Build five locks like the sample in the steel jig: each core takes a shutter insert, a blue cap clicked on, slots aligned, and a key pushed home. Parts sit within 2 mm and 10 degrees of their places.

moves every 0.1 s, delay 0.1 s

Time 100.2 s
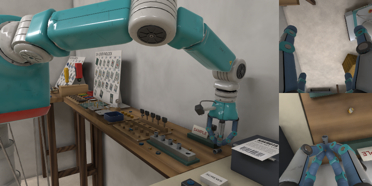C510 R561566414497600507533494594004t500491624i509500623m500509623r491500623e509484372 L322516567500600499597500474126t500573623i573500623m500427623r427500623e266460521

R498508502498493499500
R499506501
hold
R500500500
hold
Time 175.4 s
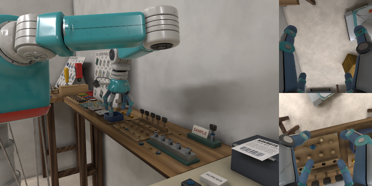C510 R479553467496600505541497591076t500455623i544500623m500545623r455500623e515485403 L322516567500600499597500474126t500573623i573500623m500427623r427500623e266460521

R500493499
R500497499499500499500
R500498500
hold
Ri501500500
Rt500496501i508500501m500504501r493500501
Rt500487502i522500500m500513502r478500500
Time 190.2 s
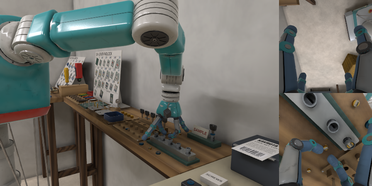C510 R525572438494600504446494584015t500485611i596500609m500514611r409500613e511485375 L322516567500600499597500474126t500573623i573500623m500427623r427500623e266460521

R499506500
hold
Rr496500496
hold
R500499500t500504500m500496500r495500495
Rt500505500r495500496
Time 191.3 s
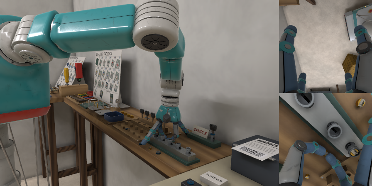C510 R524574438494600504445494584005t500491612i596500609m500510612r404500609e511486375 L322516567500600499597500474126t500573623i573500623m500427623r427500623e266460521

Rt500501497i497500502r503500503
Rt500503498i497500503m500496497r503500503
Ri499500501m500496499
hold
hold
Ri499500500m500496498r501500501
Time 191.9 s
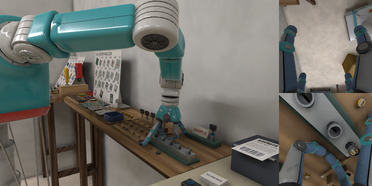C510 R524574438494600504445494584005t500491611i591500613m500509611r408500612e511486375 L322516567500600499597500474126t500573623i573500623m500427623r427500623e266460521

hold
hold
R500496499i496500502
R500492498
R498482494
R496474488500502500500
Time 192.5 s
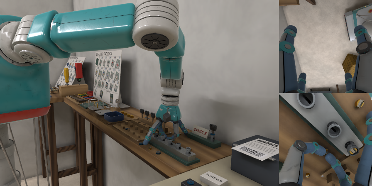C510 R524572437494600504445494584005t500491611i587500615m500509611r409500613e510484374 L322516567500600499597500474126t500573623i573500623m500427623r427500623e266460521

R494475482499508500500
R493482479499516500500
R495488484499525500500
R497493491498532500500
R498496495498535500500
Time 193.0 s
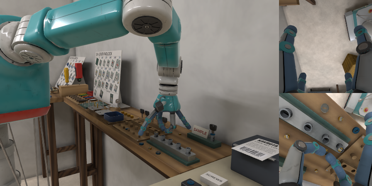C510 R522563429495600504472495596004t500491611i586500615m500509611r409500613e505478365 L322516567500600499597500474126t500573623i573500623m500427623r427500623e266460521

R499497496499536500500
R498496495499536499500
R498496495499535499500
R498496495499536499500
R498497495499534500500
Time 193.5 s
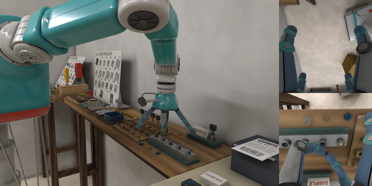C510 R521562427498600503536498593004t500491611i586500615m500509611r409500613e504477363 L322516567500600499597500474126t500573623i573500623m500427623r427500623e266460521

R498498495500524500500
R499498496500514500500
R499498497500506500500
R499498499500502500500
hold
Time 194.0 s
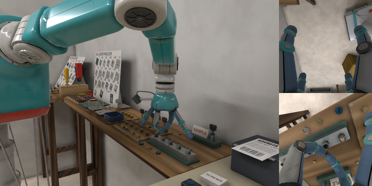C510 R520562425499600503564498577004t500491611i586500615m500509611r409500613e503476361 L322516567500600499597500474126t500573623i573500623m500427623r427500623e266460521

R500499500
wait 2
R499499500
R498501500
R497503500
R497504500
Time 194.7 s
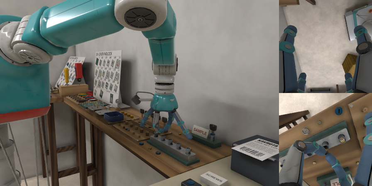C510 R520563425499600503564498577004t500491611i586500615m500509611r409500613e503476362 L322516567500600499597500474126t500573623i573500623m500427623r427500623e266460521

R499503500
R501502499
R502501499
R501501500
R501500500
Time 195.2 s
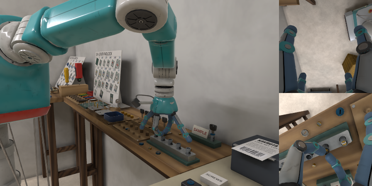C510 R520565425499600503564498577004t500491611i586500615m500509612r409500613e504477362 L322516567500600499597500474126t500573623i573500623m500427623r427500623e266460521

R501500500t500502499m500495496
R500500500
R499500500
R499500500
hold
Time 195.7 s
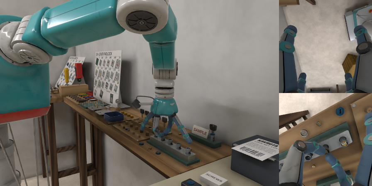C510 R520565425499600503564498577004t500491612i586500615m500509611r409500613e504478363 L322516567500600499597500474126t500573623i573500623m500427623r427500623e266460521

R500500499
hold
hold
Rm500496498
Rt500501499m500498499
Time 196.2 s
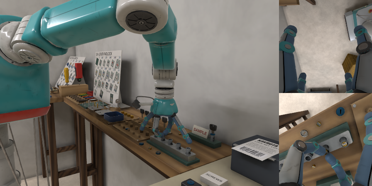C510 R520566425499600503564498577005t500491611i586500615m500509611r409500613e504478363 L322516567500600499597500474126t500573623i573500623m500427623r427500623e266460521

Rt500499500m500501500
Rt500498500m500502500
Rt500496501m500503500
Rt500495501m500505500
Rt500489500i504500498m500511500r498500498
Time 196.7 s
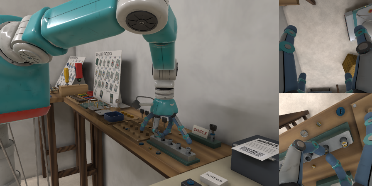C510 R520566425499600503564498577009t500488611i586500615m500511611r409500613e504478363 L322516567500600499597500474126t500573623i573500623m500427623r427500623e266460521

Rt500489500i507500496m500509500r497500497
Ri508500495r496500497
Rt500498500i505500496m500502501
Rt500501500i503500497r498500498
R500497500t500502500i502500498r497500497
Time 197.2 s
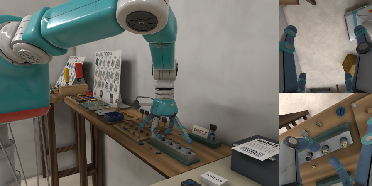C510 R520566425499600503564498577028t500479611i594500611m500520611r407500612e504478363 L322516567500600499597500474126t500573623i573500623m500427623r427500623e266460521

R500495500i502500498r497500497
R500495500i502500498r498500498
hold
hold
R500494500i502500498
R499491499500498500500r496500497
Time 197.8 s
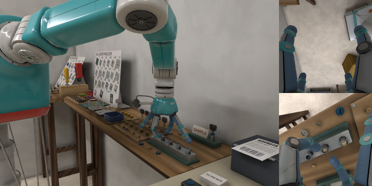C510 R520565425499600503564498577026t500480611i592500612m500520612r410500614e504477362 L322516567500600499597500474126t500573623i573500623m500427623r427500623e266460521

R495492498500487499500i502500498
R491495497500476499500t500504500i505500496m500495500r494500495
R489499496499469499500t500505500
R488502495499465499500t500503500m500498499r497500497
R488503494499464499500t500503498i502500498m500494496r499500499
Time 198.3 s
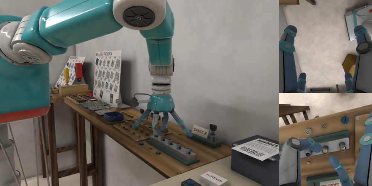C510 R516563424500600502532498595019t500484611i594500610m500516612r405500610e502476360 L322516567500600499597500474126t500573623i573500623m500427623r427500623e266460521

R488503495499464500500t500501500i501500498m500499500r499500499
R488503495499464500500t500502498i500500499m500494497r499500499
R488504496499465500500t500505497i499500501m500491495r501500501
R491503496499473500500t500500501i503500497m500501501r497500497
R494501498499482500500i503500497r497500497
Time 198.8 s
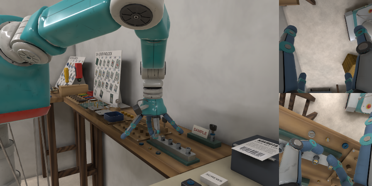C510 R510566421500600500467500595008t500488609i592500612m500509607r406500611e502476359 L322516567500600499597500474126t500573623i573500623m500427623r427500623e266460521

R497499499500491500500r497500497
R499499500500497500500i502500498r497500497
Ri502500498
Ri502500498
R500499499i502500498
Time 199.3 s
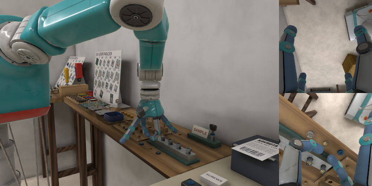C510 R509566421500600500456500590015t500485611i591500613m500514611r406500610e502476359 L322516567500600499597500474126t500573623i573500623m500427623r427500623e266460521

R499504499
R499510499
R499515499
R500517498
R500512499
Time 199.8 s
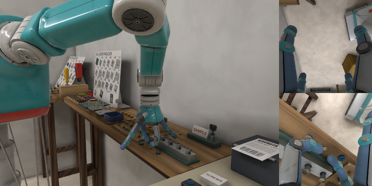C510 R509573420500600500457500590016t500485611i590500614m500514611r406500610e503479361 L322516567500600499597500474126t500573623i573500623m500427623r427500623e266460521

R500506499
hold
R499500500
R500499500t500504500i506500495m500496500r498500498
Rt500505500m500495500
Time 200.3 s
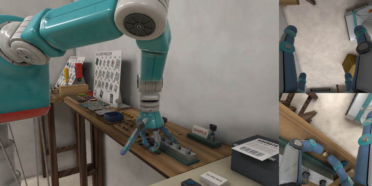C510 R509575420500600500457500590015t500486611i591500613m500514611r406500610e504480361 L322516567500600499597500474126t500573623i573500623m500427623r427500623e266460521

Rt500505500i506500495
Rt500505500m500495500
Rt500505500m500495500
Rt500501498m500498498r498500498
Rt500501498i498500502m500497497r500500499
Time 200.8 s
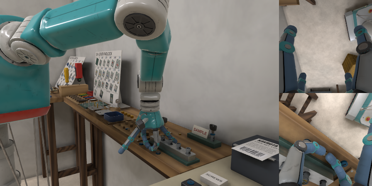C510 R509574420500600500457500590005t500491612i596500609m500509612r407500611e504480361 L322516567500600499597500474126t500573623i573500623m500427623r427500623e266460521

Ri496500503r501500501
Rt500503499i496500504m500496498r501500501
hold
Ri496500503
hold
Rr501500501
Ri497500502
hold
R499499500
R499496500
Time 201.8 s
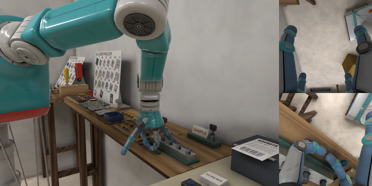C510 R509574420500600500457500590005t500491611i588500615m500509611r409500613e504480361 L322516567500600499597500474126t500573623i573500623m500427623r427500623e266460521

R501492499
R510486493
R519482485500499500500
R524481481500488500500
R526482480500476500500
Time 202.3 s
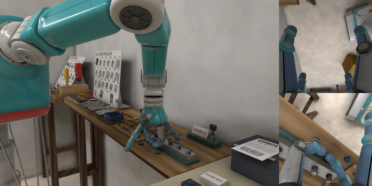C510 R515569416500600500454500589004t500491612i587500615m500509612r409500613e500475357 L322516567500600499597500474126t500573623i573500623m500427623r427500623e266460521

R525484480500469500500
R524486480500466500500
R524486481500464500500
R524486482499463500500
R524489481499463500500
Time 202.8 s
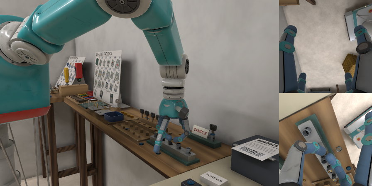C510 R528561406500600501412500548004t500491612i587500615m500509612r409500613e496470353 L322516567500600499597500474126t500573623i573500623m500427623r427500623e266460521

R522494483500466500500
R513502489500475500500
R504507496500486500500
R500505499500494500500
R499501500
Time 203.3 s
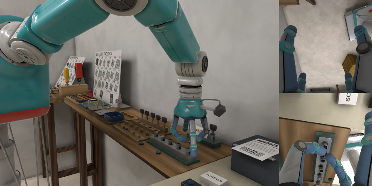C510 R535562401500600501400500505004t500491612i587500615m500509612r409500613e496471353 L322516567500600499597500474126t500573623i573500623m500427623r427500623e266460521

hold
hold
R500499500
R501501500
R501503499
R501504499499500500500
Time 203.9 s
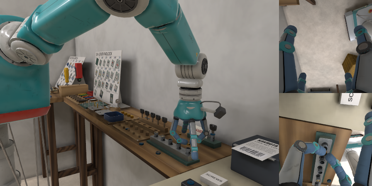C510 R535563401500600500400500504004t500491612i587500615m500509612r409500613e496471354 L322516567500600499597500474126t500573623i573500623m500427623r427500623e266460521

R500503500
R499502500
R499501501
R499501501
R499500501
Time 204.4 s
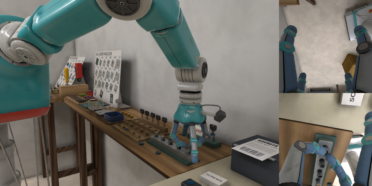C510 R535565401500600500400500505004t500491612i587500615m500509611r409500613e497472354 L322516567500600499597500474126t500573623i573500623m500427623r427500623e266460521

R499500500
R499500500
R500500499
R500500499
hold
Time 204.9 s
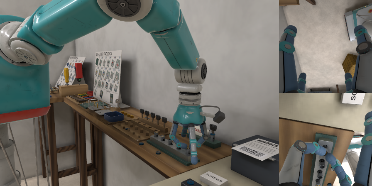C510 R535565401500600500400500505004t500492611i587500615m500509612r409500613e497472354 L322516567500600499597500474126t500573623i573500623m500427623r427500623e266460521

hold
Rt500501499m500497498
Rt500500501m500499500
Rt500498500m500502500
Rt500497500m500503500
Rt500495500m500505500
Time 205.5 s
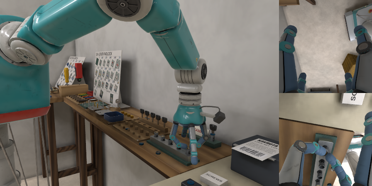C510 R535565401500600500400500505005t500491611i587500615m500510611r409500613e497472354 L322516567500600499597500474126t500573623i573500623m500427623r427500623e266460521

Rt500490501i502500498m500509500r498500499
Rt500488501i506500496m500511500r497500497
R500499500i507500495m500507500r496500496
Rt500497499i506500495m500503500r497500497
Rt500501499i503500497r495500496
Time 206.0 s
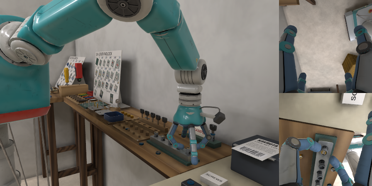C510 R535566401500600500400500505028t500478612i593500611m500520611r409500613e498473355 L322516567500600499597500474126t500573623i573500623m500427623r427500623e266460521

R500497499i502500498
R500495499
R500495500r497500497
hold
Ri503500497
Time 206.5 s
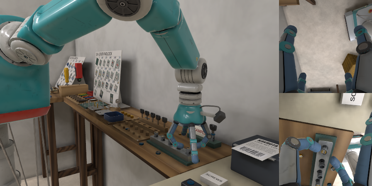C510 R535565401500600500400500505027t500480611i594500611m500520611r406500610e497472354 L322516567500600499597500474126t500573623i573500623m500427623r427500623e266460521

Ri503500497r497500497
Rr497500497
R499496500i502500498
R500493500
R500490506501499500500
R501489517501498500500i502500498
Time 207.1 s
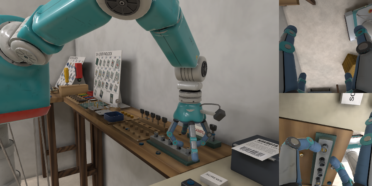C510 R535563402500600500400500504026t500480611i593500612m500520611r406500611e497472354 L322516567500600499597500474126t500573623i573500623m500427623r427500623e266460521

R502490532501496501500t500505500i503500497m500495500
R504493546501495501500
R504494554502494501500
R503494556502493501500t500503498m500495497r498500498e522517533
R503494556502493501500t500501500m500499500r497500497e521514538
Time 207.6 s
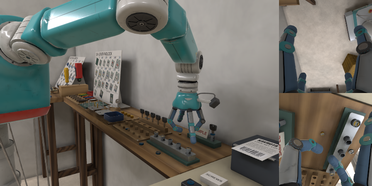C510 R537560425498600503400498494017t500485611i592500612m500515611r407500611e506479366 L322516567500600499597500474126t500573623i573500623m500427623r427500623e266460521

R504494557502494500500t500502498i503500497m500494497r498500498e519516540
R503501554502494500500t500498501i504500496m500501501r497500497
R502511548502494501500t500500501m500501501r498500498
R502517534501495501500r498500498
R501517517501496500500
